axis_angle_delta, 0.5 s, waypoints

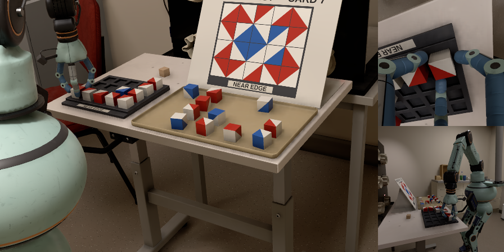R 421 307 761, -2 0 -100, 75 66 -1, 44, tips 0 -30 147, 26 15 147, -26 15 147. Base. Camera -538 -780 1312, 72 52 -45, 55 -83 -9

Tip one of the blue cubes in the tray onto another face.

position: 0.8 -1.9 3.3; rotation: 0.27 -0.35 -0.90 7.1; gripper: 4.5; thumb: 0.0 0.0 0.0; index: 0.0 0.0 0.0; middle: 0.0 0.0 0.0
base: 0.0 0.0 0.0
